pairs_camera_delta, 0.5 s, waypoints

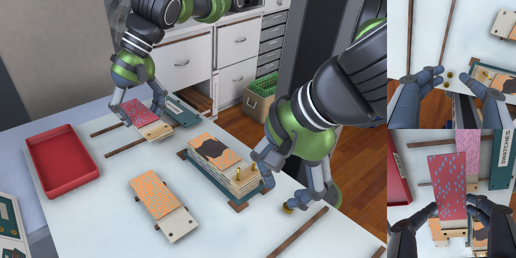R -118 -32 613, 3 80 60, 80 -38 46, 51, tips 0 -34 145, 12 34 147, -12 34 146. L 140 92 419, 3 80 60, -72 -40 57, 28, tips 0 23 145, 12 -22 146, -12 -22 146. Base. Camera 446, -3 -80 -60

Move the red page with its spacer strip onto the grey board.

R: position x=-69 y=-11 z=+35 rotation rx=-0.3 ry=+0.2 rz=+0.6 grip=-15 thumb thumb_x=+0 thumb_y=+7 thumb_z=-1 index index_x=+0 index_y=-5 index_z=-1 middle middle_x=+0 middle_y=-5 middle_z=-1 | L: grip=+1 thumb thumb_x=+0 thumb_y=+0 thumb_z=+0 index index_x=+0 index_y=+1 index_z=+0 middle middle_x=+0 middle_y=+0 middle_z=+0 | base forward=+0 left=+0 turn_left=+0.0
